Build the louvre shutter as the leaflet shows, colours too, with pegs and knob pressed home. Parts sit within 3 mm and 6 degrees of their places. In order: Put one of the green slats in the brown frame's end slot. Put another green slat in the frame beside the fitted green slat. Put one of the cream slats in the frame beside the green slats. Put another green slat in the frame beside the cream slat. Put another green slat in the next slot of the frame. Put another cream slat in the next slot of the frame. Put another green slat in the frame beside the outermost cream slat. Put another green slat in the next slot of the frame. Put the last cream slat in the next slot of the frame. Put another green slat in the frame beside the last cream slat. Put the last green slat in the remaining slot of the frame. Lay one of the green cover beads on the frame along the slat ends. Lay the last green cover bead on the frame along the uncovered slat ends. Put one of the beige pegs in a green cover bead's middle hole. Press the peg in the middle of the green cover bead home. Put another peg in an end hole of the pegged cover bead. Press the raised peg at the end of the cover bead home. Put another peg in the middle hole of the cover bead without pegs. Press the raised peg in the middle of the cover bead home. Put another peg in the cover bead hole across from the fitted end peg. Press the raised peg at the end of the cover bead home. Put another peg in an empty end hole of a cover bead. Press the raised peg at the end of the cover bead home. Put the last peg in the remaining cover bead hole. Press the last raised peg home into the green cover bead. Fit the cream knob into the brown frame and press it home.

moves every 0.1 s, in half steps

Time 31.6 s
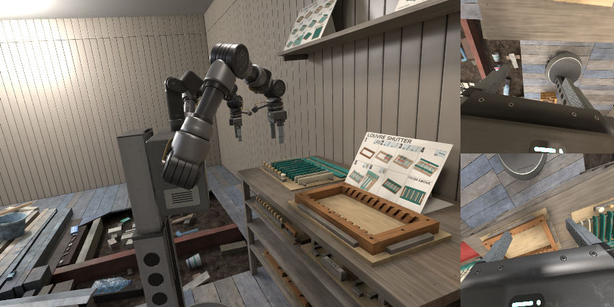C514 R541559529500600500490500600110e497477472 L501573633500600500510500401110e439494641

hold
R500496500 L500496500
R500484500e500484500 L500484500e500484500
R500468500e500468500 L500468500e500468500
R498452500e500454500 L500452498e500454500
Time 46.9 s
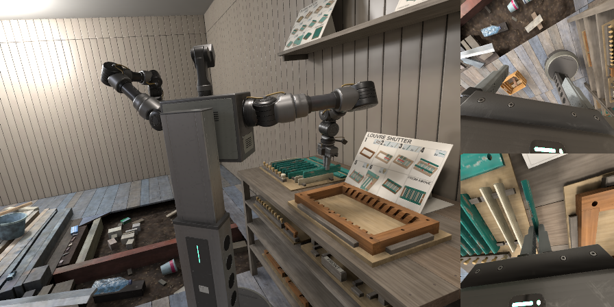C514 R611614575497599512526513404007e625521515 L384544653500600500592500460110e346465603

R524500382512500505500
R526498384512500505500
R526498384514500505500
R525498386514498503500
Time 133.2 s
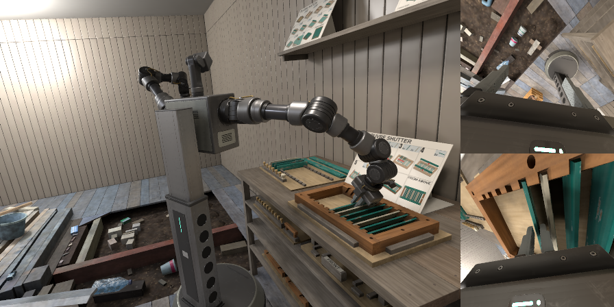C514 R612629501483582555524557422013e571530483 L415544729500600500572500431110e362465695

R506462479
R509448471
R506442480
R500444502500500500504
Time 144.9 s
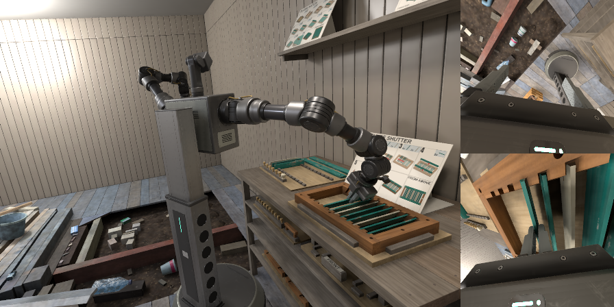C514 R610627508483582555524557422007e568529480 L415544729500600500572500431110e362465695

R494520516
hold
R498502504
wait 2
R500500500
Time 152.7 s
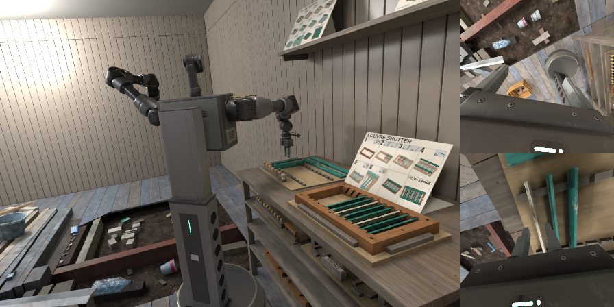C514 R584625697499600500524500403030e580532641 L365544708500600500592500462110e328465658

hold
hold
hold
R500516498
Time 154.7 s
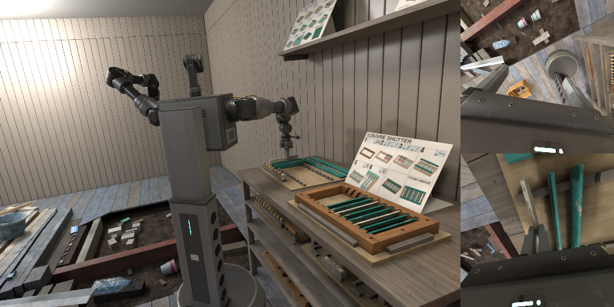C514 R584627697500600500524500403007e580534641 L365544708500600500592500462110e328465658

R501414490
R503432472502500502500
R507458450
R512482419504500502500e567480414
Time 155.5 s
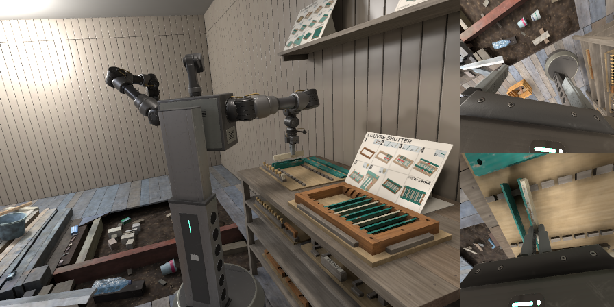C514 R588615671499600506525506403007e600525611 L365544708500600500592500461110e328465658

R516500379508500505500e542502363
R516500379510500505500
R518500381510500505500
R520500381512498503500
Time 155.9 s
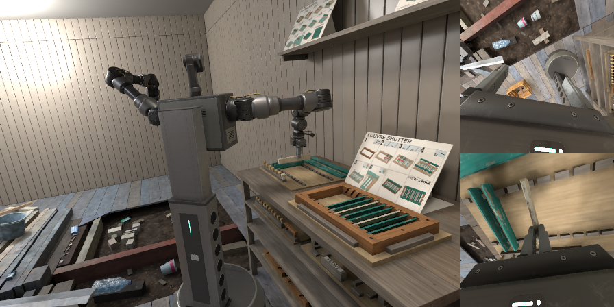C514 R591615647496599513525513404007e607525583 L364544708500600500592500462110e328465658

R522500382512498503500
R522500382514498503500
R522500380514498505500
R522498380514498505500
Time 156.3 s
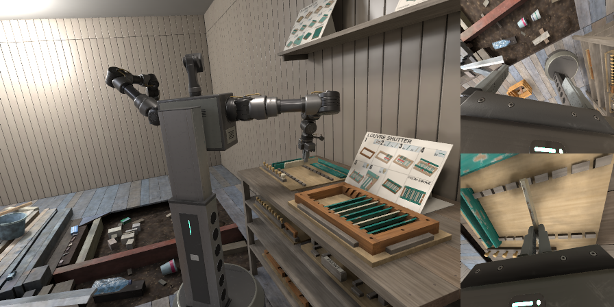C514 R596615622493597522526523406007e605527552 L364544708500600500592500462110e328465658

R520498381514500505500e443510350
R518500379514500503500
R514500381514498503500
R514498379514498503500
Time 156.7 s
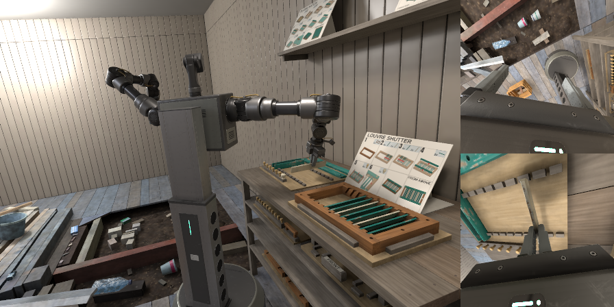C514 R599615601491595530526531409007e593529524 L365544708500600500592500462110e328465658

R512498381514500503500e417504389
R510498378514500503500e410502398
R508498378514498503500e416500413
R508498378514498505500e421492430
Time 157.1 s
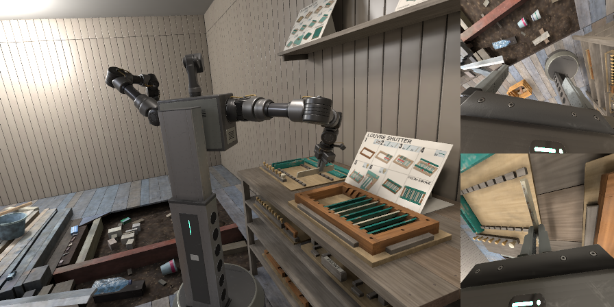C514 R602614575488591540526542413007e576529504 L364544708500600500592500462110e328465658

R508500378512498505500e431490445
R510500380512500503500
R512500379510500503500
R512498381510500503500
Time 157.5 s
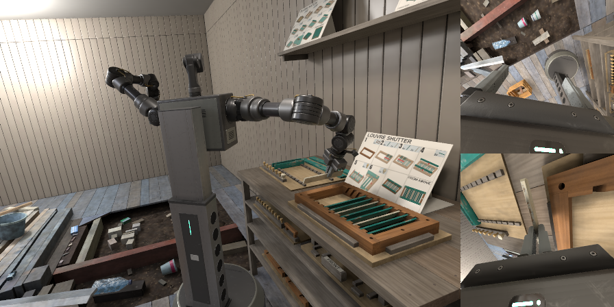C514 R604614552486587547525549416007e564526494 L364544708500600500592500462110e328465658

R512498379508498503500
R514500379508498503500
R516500377508500503500e506486503
R516500379508500503500e521488512
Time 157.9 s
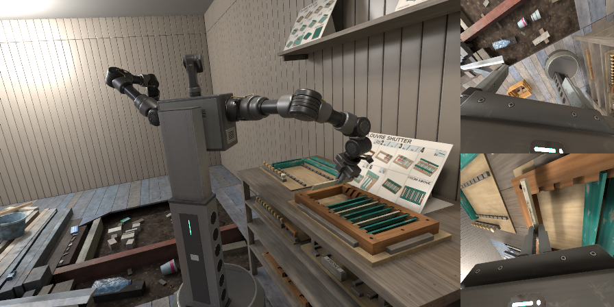C514 R607614528484584552524554420007e562521493 L364544708500600500592500462110e328465658

R515502387506500503500
R514508405506500501500
R509514431504500500500
R506518458
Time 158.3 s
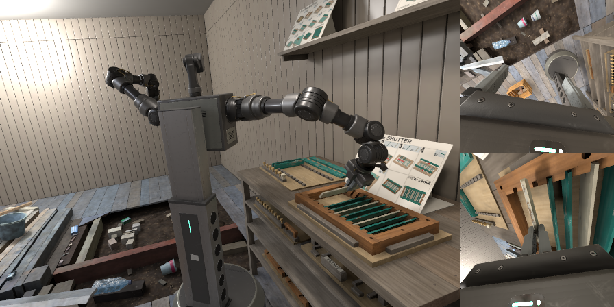C514 R609616511483582555524558422007e569521498 L365544708500600500592500461110e328465658

R502518480
R501514494
R498510498
hold
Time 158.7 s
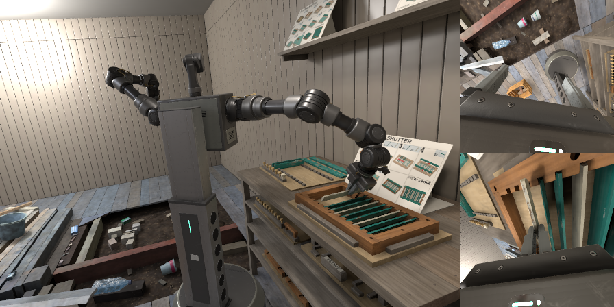C514 R610618509483582555524558422007e571524499 L364544708500600500592500462110e328465658

hold
hold
R497508508
R493518513
R492524517
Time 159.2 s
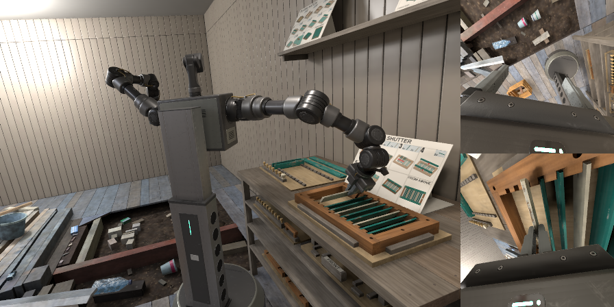C514 R609620511483582555524558422007e570525499 L364544708500600500592500462110e328465658

R495522514
R496520516
R494520516
R494526518
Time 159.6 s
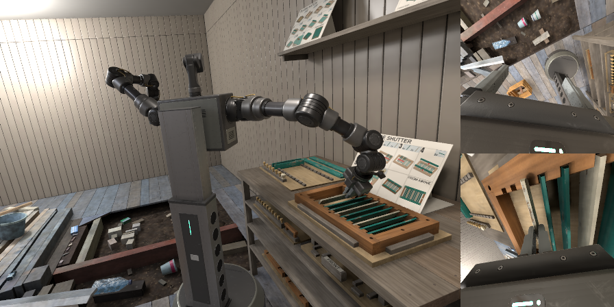C514 R608624513483582555524558422007e569528498 L364544708500600500592500462110e328465658

R494530520
R494528520
R495520514
R497510508
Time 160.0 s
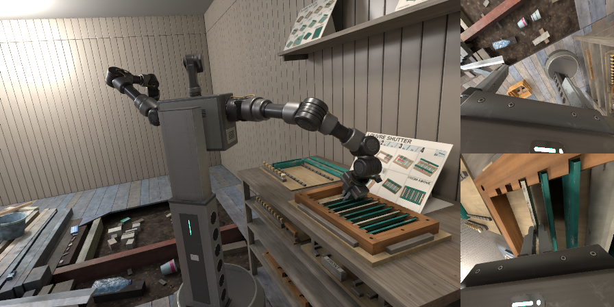C514 R607629517483582555524558422007e568531498 L365544708500600500592500462110e328465658

hold
hold
R500502502500500500510
R500502502500500500506
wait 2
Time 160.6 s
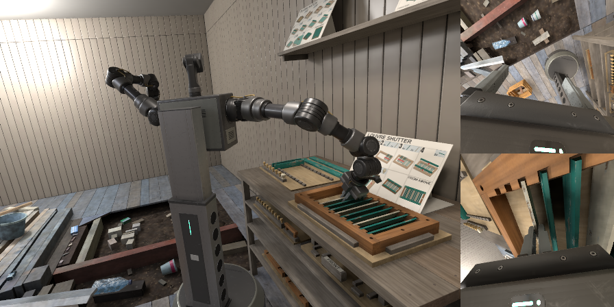C514 R607630517483582555524557422007e568531498 L364544708500600500592500461110e328465658

hold
hold
R500494496
R503480488
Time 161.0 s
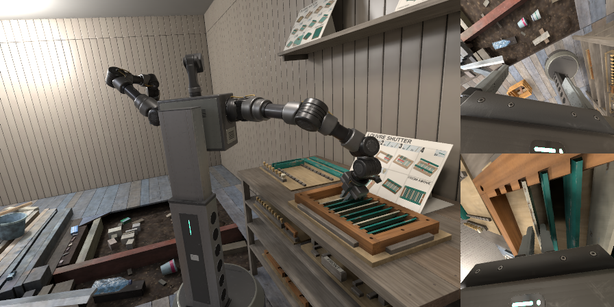C514 R607629517483582555524557422013e568531498 L365544708500600500592500462110e328465658

R506462477
R509448471
R506442479
R500444498e489466493
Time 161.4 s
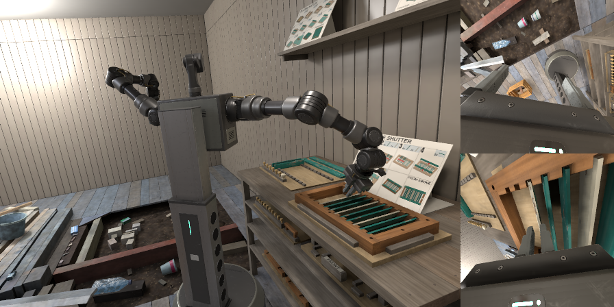C514 R608620512483582555524557422013e569525498 L364544708500600500592500462110e328465658

R493456531500500500504
R489472569496500500500
R486488599494500499506
R487500613492500499500
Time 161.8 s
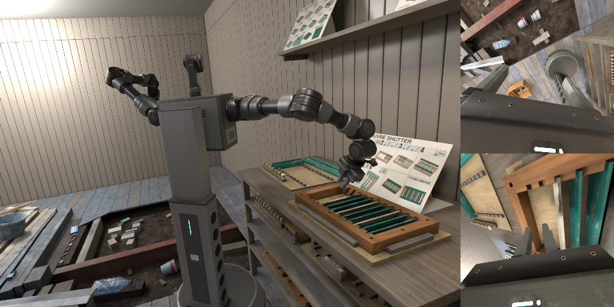C514 R606615523483583553524555420021e563521494 L364544708500600500592500462110e328465658

R488506619492500497505
R490510620492502497500e496530500
R490508620490502497504e507536507
R490508620490502497500e527532515
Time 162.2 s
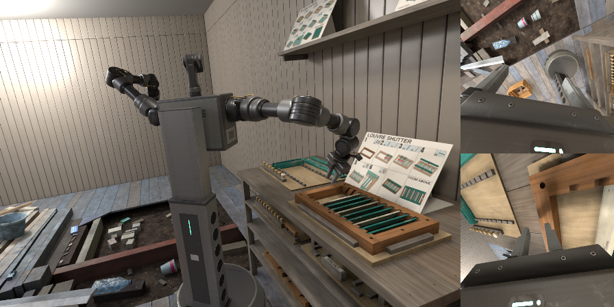C514 R604616549486587547525549416030e562527493 L364544708500600500592500462110e328465658

R492506620488500497500e543522528
R494504622488500497500e556518540
R496504620486500497500e563512551
R496502620486502497500e578510564
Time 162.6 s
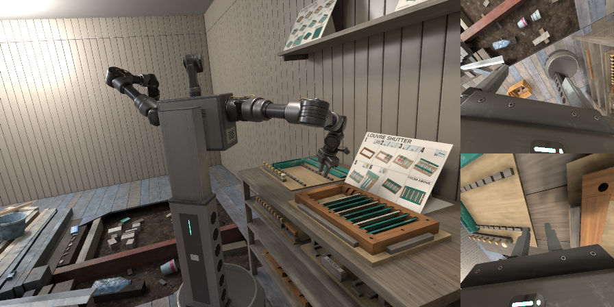C514 R602618573488591539525541412030e572531500 L364544708500600500592500462110e328465658

R494502618484502496500e585506579
R494500618484502494500e587498591
R492502618484500494500e588496605
R488502619484500496500
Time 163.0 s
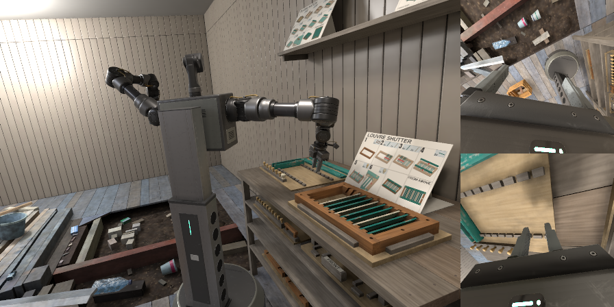C514 R601618596491595529526530408030e589531518 L364544708500600500592500462110e328465658

R486500617486502497500
R482500617486502495500
R480500617484502494500
R478498618484502494500
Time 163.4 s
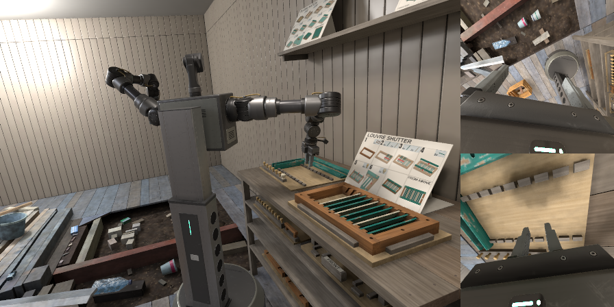C514 R598618618494598519525520405030e603528544 L365544708500600500592500462110e328465658

R478500618484502496500
R478500618484500496500
R480500619486500497500e508484662
R482500619488500497500
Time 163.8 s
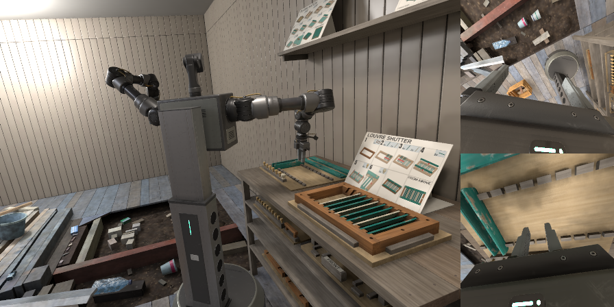C514 R593618641497599510525510404030e607526576 L365544708500600500592500462110e328465658

R484498617490502497500
R484498619490502497500
R486502617490500497500
R488506615492500497500
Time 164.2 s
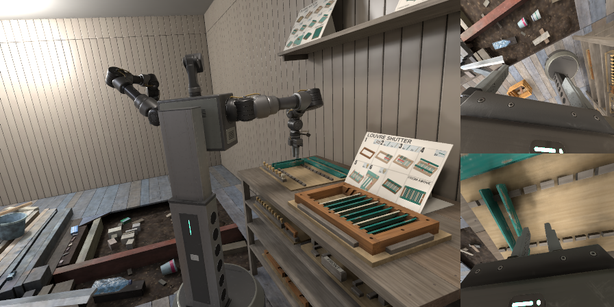C514 R591618664498600503525503403030e603524604 L364544708500600500592500462110e328465658

R488514597492500497500
R491524573
R496530542498500498500
R500528518
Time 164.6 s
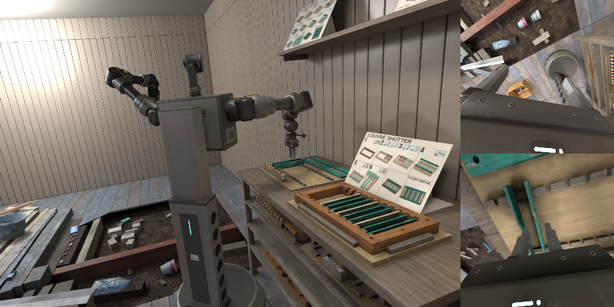C514 R589623677499600499524500403030e595527622 L364544708500600500592500462110e328465658

R501518506
R500512500
hold
hold
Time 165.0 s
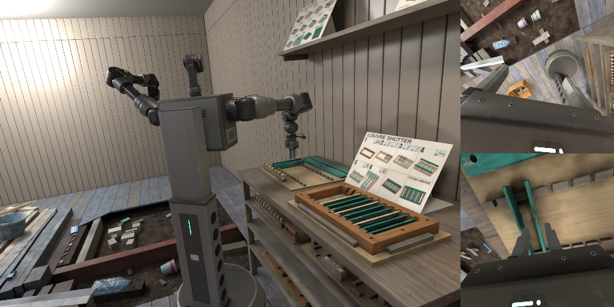C514 R589625677500600500524500403030e594529623 L365544708500600500592500462110e328465658

hold
hold
R502518500e497504510
R502534500
R500542500
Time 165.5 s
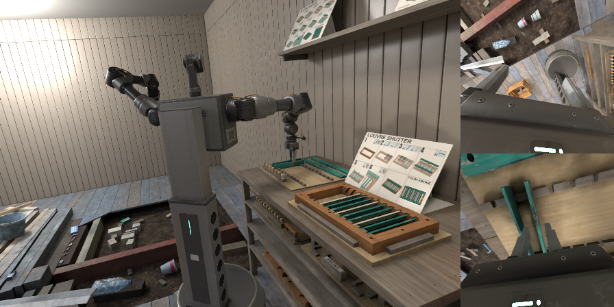C514 R589628677500600500524500403030e593530624 L364544708500600500592500462110e328465658

R500532500
R500520500
hold
hold
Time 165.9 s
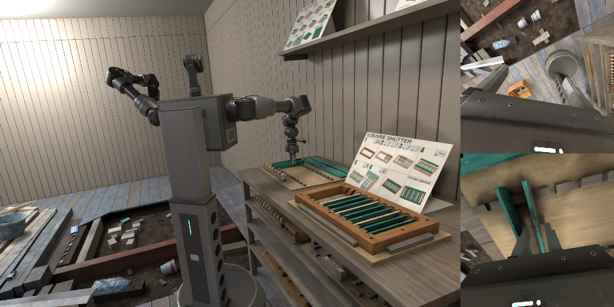C514 R589633677500600500524500403030e593533624 L364544708500600500592500462110e328465658

R498500500500500500470
hold
R500500500
hold
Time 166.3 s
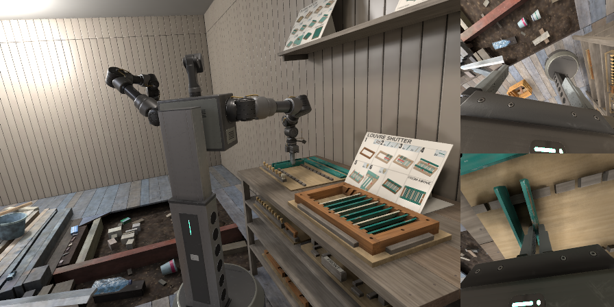C514 R589633677500600500524500403008e593533624 L364544708500600500592500461110e328465658

hold
hold
R500496502
R500476502
R500452500
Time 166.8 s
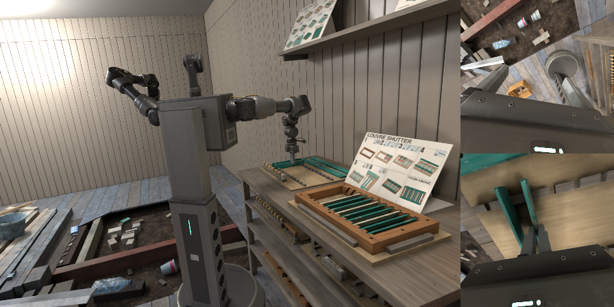C514 R589632677500600500524500403007e593532624 L365544708500600500592500461110e328465658

R500426500
R499416492
R502428476502500500500
R505456452
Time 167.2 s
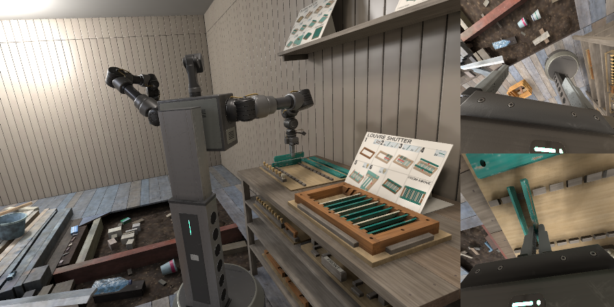C514 R589617676500600501524501403007e596524620 L364544708500600500592500462110e328465658

R510482423506500503500
R512494399508500503500
R514498385510500503500e543496368
R514500381508500505500
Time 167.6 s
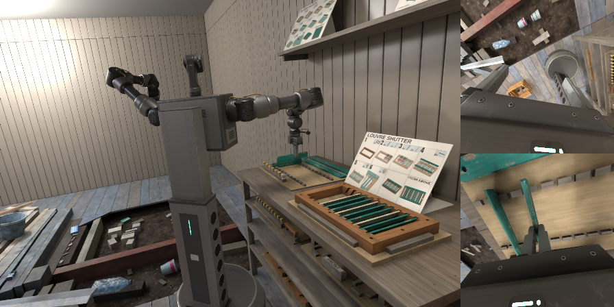C514 R591615661499600505524505403007e604523600 L365544708500600500592500462110e328465658

R514500381508498505500
R514500381510498503500
R516498381512498503500
R518500381514500505500
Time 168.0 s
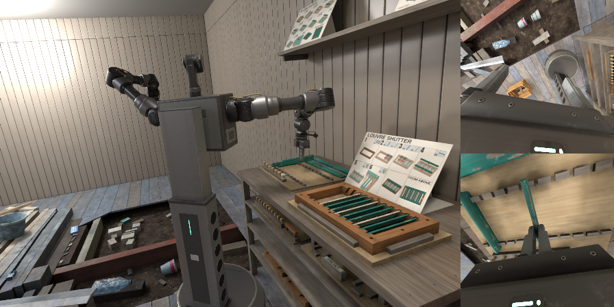C514 R594615635497599512525513404007e607525571 L364544708500600500592500462110e328465658

R522500384514500505500
R522500384516498506500
R520498383516498504500
R518498383516498504500
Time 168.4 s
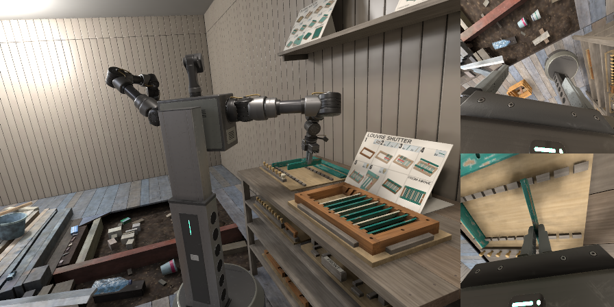C514 R598615616493598521525522406007e601528540 L365544708500600500592500462110e328465658

R516498383516498504500e424522358
R514498383516498506500e415526369
R508500382516500506500
R506500382516500506500
